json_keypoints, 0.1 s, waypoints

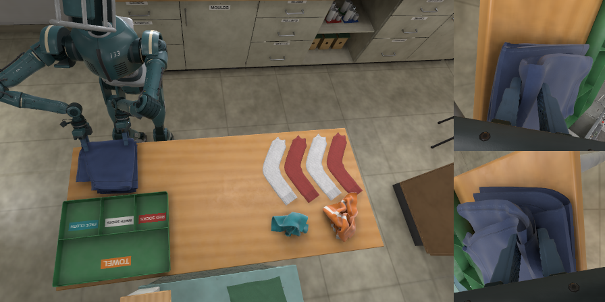R 409 -159 60, 60 6 -80, -79 -8 -61, 22. L 375 41 61, 72 7 -69, 69 7 72, 22. Base. Camera 941 467 1323, -38 8 -92, 2 100 8
{"right": {"points": [336.2, -165.7, 155.3, 425.2, -157.0, 72.6, 391.9, -160.4, 47.1]}, "left": {"points": [289.0, 32.2, 144.7, 389.3, 42.2, 76.3, 360.6, 39.4, 46.4]}, "base": [0.0, 0.0, 0.000]}

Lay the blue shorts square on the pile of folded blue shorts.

{"right": {"points": [330.2, -167.6, 157.4, 419.2, -158.9, 74.6, 385.8, -162.3, 49.1]}, "left": {"points": [284.0, 32.2, 147.7, 383.5, 42.3, 78.2, 354.4, 39.5, 48.6]}, "base": [0.7, 0.1, 0.000]}
